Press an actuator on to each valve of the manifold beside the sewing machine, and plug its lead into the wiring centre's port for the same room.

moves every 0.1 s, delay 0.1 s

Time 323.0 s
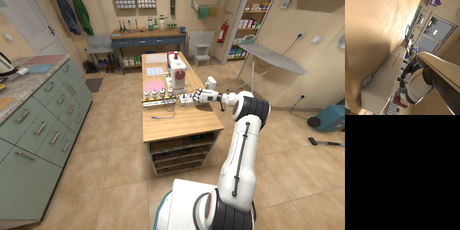C547 R553650453465525590407496465000t522552654i526578657m509563589r486561580l469559572e574576326

Rt502511495l500501500
R500501500m500501500
R500502500
R500503500t501512495i501489495
R500503499t502514493i502487493
R500504499t503516492i503485492
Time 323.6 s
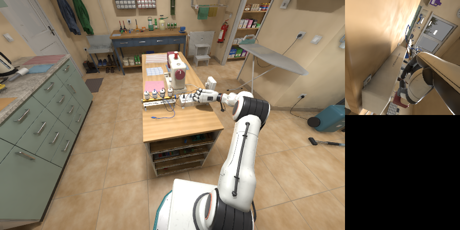C547 R553650453465525590407496465000t522552654i527578657m509564589r486561580l468560572e574577327

R500504500t504517490i503483490
R500504500t505519490i503481489
R501505499t506520489i499480488
R502506499t507519490i496481486
R500504499i501479486
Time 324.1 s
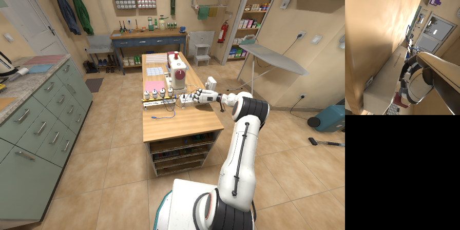C547 R553652453465525590406496465000t518554654i529578658m509564589r486561580l468560572e574578327

R500503499i504478485
R500504499
R500505500
R500506500
R500506499
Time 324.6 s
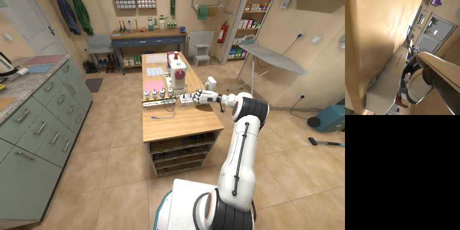C547 R553653453465525590406496465000t520553654i526578658m509564589r486561580l468560572e574578327

R500507499t506519490
R500507499
hold
hold
R500506499
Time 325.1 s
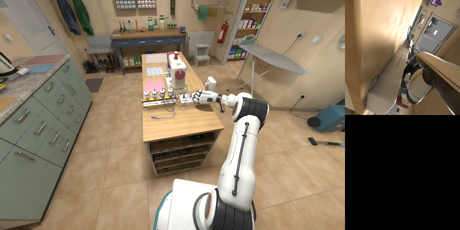C547 R553653453465525590406496465000t519554654i526579658m509564589r486561580l468560572e574578328

Rt505519491
hold
hold
R500504500
R500503500
R500501500
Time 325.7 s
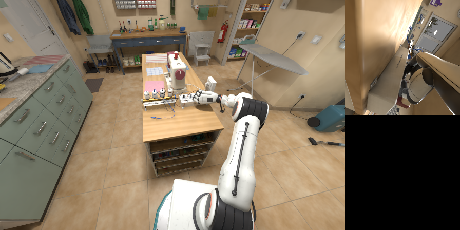C547 R553654453465525590406496465000t518554654i526579658m509564589r486561580l468560572e574578328

R500500500
R500499501
R500498501
R500497501t504518491i504478485
R500496501
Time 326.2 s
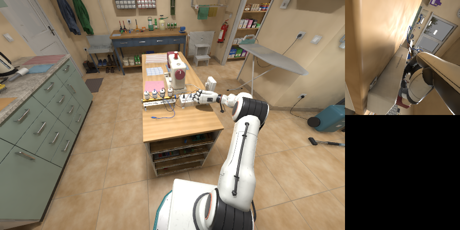C547 R553653453465525590407496465000t518554654i526578658m509564589r486561580l468560572e574578327

R501495501
hold
R501495501
hold
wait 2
Rt502518491
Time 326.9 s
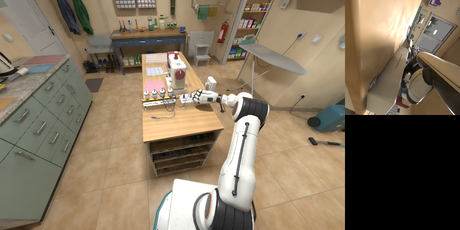C547 R553653453465525590407496465000t519554654i527578658m509564589r486561580l468560572e574578327

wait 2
Rt501514493i503481487l501500500
R501497502t502510496i502486491m500500499r500501499l501500499
Rt503507497i501489493
Rt504505498i501491495r500500499
Rt504504499i501493496
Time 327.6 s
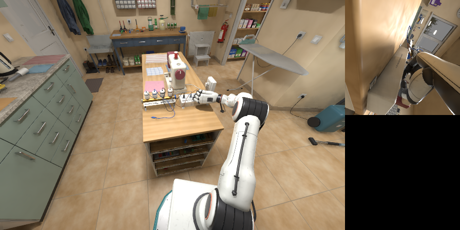C547 R553653453465525590407496465000t519553654i526578658m509564588r486562579l469560571e574578327

Ri501494497m500500501l500500501
Rt503504499i501495497m500499502r500500501
Rt503503499i501496497m500499503r500499502l501499502
Rt503503499i501496498m500499504r500499503l502498503
Rm500499504r500498504l501498504
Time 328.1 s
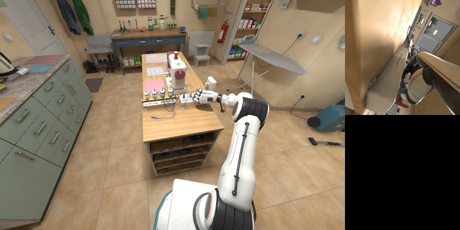C547 R554653453465525590407496465000t521552654i526578657m509563591r486561580l469559573e574578327

R500498500i500496498m500499504r500499504
Rt502503499m500500504r500499503l501499503
Ri500497498r500499502
R500498499i501497499m500500503r500499502l501500502
R500498498t502502500m500500503r500499502l500500502
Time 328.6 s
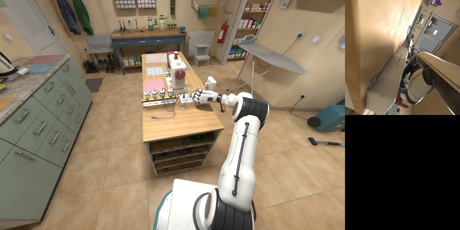C547 R554653453465525590407496465000t522551655i526579657m509562596r486559586l470557578e574578327

R499497498r500500502
R499496498m500500502l500500502
R500496499r500500501
R500495499i500498499
R500494499r500499501
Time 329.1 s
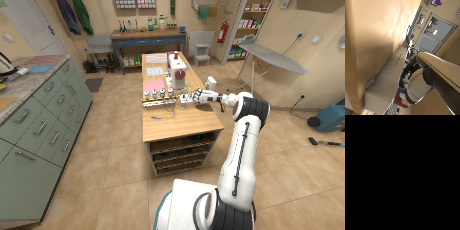C547 R553652453465525590407496465000t524551655i527578657m509562600r486558588l470557580e574577327

R501494499m499500501
hold
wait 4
Rt499505497i500495497
R500499500t499508496i501492496m500500498r500501498l501500498
Rt499511494i502489494m500500496r500501496l500501497
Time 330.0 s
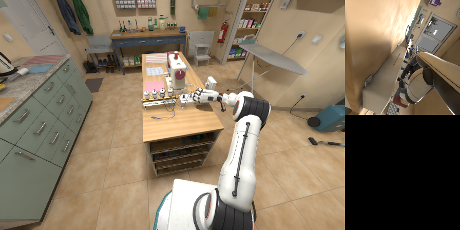C547 R554651453465525590407496465000t524551655i526578657m509562600r486557589l470557580e574576326

R499499500m500500496l501501497
R500500500m500500496r500501496l500501497
R500501500t499513493i503487492m500500496r500501496l500501497
R500502499t498512494i502488493m500500496r499501496l500501497
R500503499t499514493i503486492m500500496r499501497l500501497
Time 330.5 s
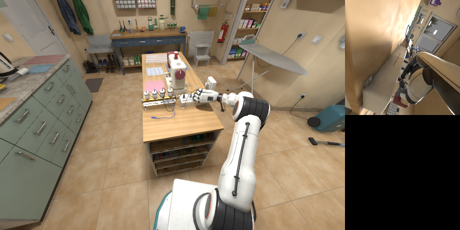C547 R554651453465525590407496465000t523551655i526579658m509562594r486559583l470558576e574577327

R500503500t500515492i503484490m500501497r499501497
R501504500t501517491i504481489m500502498r500502498
R501504499t502518491i504480488m500502498l500500499
R501505499t503520490i505477486
R501506499i505477485
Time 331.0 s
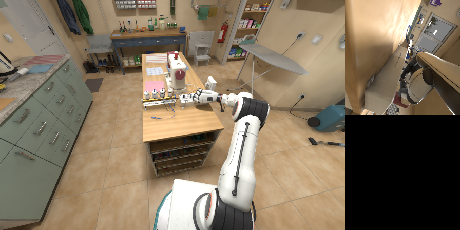C547 R553652453465525590407496465000t519553654i526579658m509564589r486561580l469559573e574578327

R501506499
R501506499t504518491
R501507500
hold
hold
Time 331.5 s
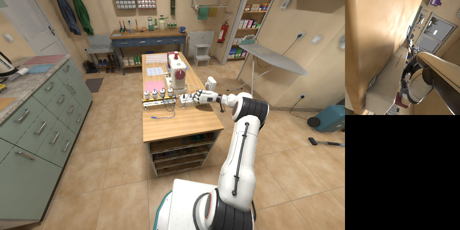C547 R553653453465525590407496465000t516554653i526579658m509564589r486561579l469559572e574578328

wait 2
R501504499t505513494i504480488
R500503499t506510496i503484490
R500502499t507508497i503487492
R499500499t507506498i503488493
R499499499t506505498i502490494
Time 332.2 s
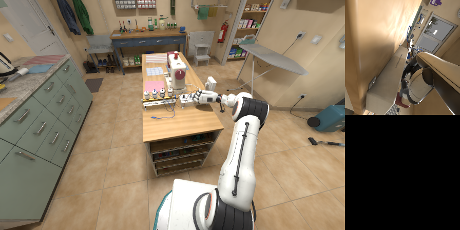C547 R553653453465525590406496465000t517554653i526579658m509564589r486561579l469559572e574578327

R499499498t505505498i501491495
Ri501492495
Rt504505498i501493496
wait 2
Rt502503499i501497498
Rt499500500i501500500
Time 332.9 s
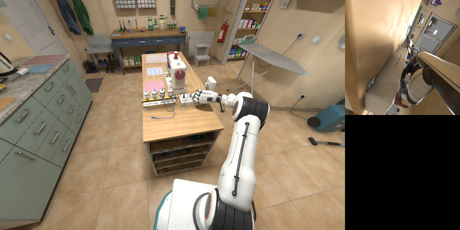C547 R553652453465525590406496465000t519552654i526578658m509564589r486561579l469559572e574577327

Rt499499500i500501500
Rt500498500i500502500
Rt500498500i499503500
Rt500497500i499503500
Rt503491500i499509499m500498506r500498505l501498504
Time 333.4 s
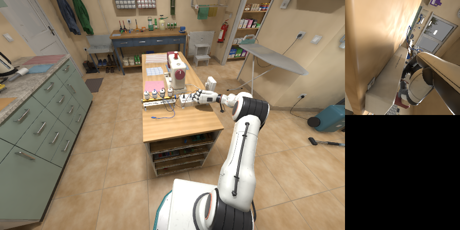C547 R553653453465525590407496465002t519549654i526581658m509564589r486561579l469559572e574577327

Rt504492500i499508499m500497510
Rt504496500m500497511r500496506l501497508
Rt502501500m500500509r500498507l500499505
Rt502502501m500501506r500499506l500500504
Rm500500503r500501505l501500502
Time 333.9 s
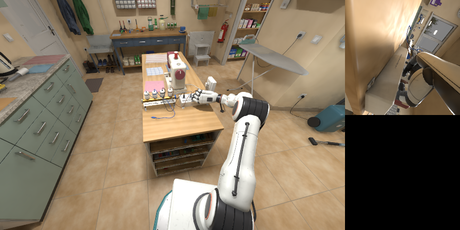C547 R553653453465525590407496465011t523543654i525589657m509561602r486557589l469556580e574577327

Rt501501500m500500502r500500503l501500502
Rr500500503l500500502
Rl500500502
hold
Rm500500501l501499501
R501498500
R501496501
R501494502
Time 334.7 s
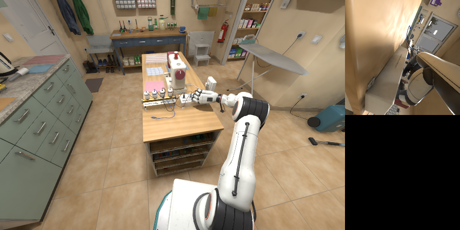C547 R553652453465525590407496465010t524544654i525590657m509561605r486557594l470556584e574577327

R501493502
R500495501
R500497500
hold
hold
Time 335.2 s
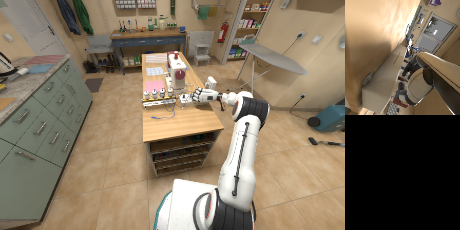C547 R553650454465525590407496465010t524544654i525590657m509561605r486557594l470555584e574577327

hold
Rt500504500i500495500
hold
Rt500504500i500495500
Rt500503500i501495500
Ri501495500
Rt500503500i501494500
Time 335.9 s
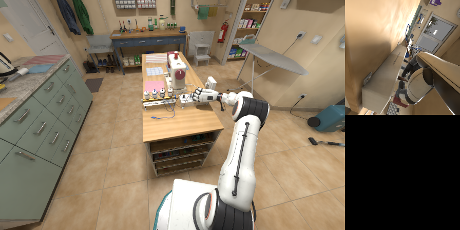C547 R553650454465525590407496465003t524548654i525585657m509561605r486557594l470555584e574577327

Rt500503500i500500499
Rt500499500i500499499
Rt501503498i501495497m500500498r500500498l500500499
Rt501507496i501490495m500499495r500500496l500500496
Rt501511495i502488494r500500496l501501496
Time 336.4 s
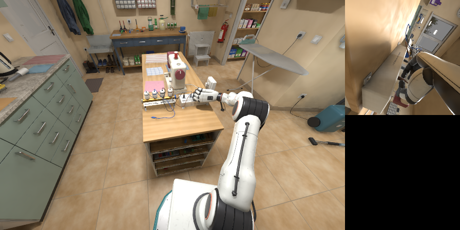C547 R553650454465525590407496465000t524550654i526581657m509561605r486557593l470555584e574577327

Ri502490495m500500495r500500496l501501496
Rt501511495i502490495m500500495r500500496l501501496
Rr500500496
Rm500500496r500501496l500501497
Rm500500496r500501496l500501497
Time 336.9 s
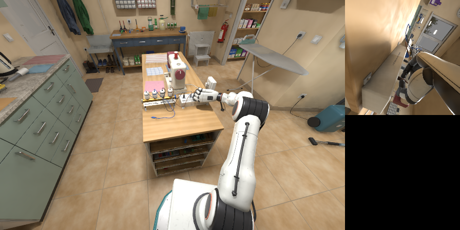C547 R553650454465525590407496465000t525552654i526579656m509561597r486557586l470557577e574577327

hold
Rm500501496r499501496l500501497
hold
R500500499t501513494i502488494m500502498r499502498l500501498
R500501499i502487494m500502498r500502499l500501499
